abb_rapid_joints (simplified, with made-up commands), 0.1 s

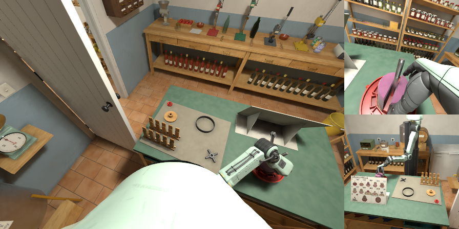R joints 56 16 93 -30 -79 78, 348 -562 125, 28 -23 -93, -63 -78 0, 76, tips 19 -8 149, 19 121 150, 8 53 81, -13 50 72. Torso joints 793. Base. Camera 104 2 895, 59 2 -80, 3 -100 0
MoveAbsJ [56.4,15.9,93.0,-29.9,-78.9,77.5], v10, fine, tool0;
g_MoveTo 76.2;
Set_thumb [19.4,-8.3,148.6];
Set_index [19.0,120.9,149.7];
Set_middle [8.0,53.0,80.5];
Set_ring [-13.4,49.6,72.1];
Set_torso [793.2];
Set_base [0.0,0.0,0.0];

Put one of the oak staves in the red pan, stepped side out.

MoveAbsJ [56.4,16.1,93.6,-29.8,-79.6,77.1], v30, fine, tool0;
g_MoveTo 76.1;
Set_thumb [19.5,-9.2,148.4];
Set_index [19.1,121.0,149.9];
Set_middle [8.0,53.0,87.5];
Set_ring [-13.4,48.5,78.1];
Set_base [-0.1,0.0,0.0];
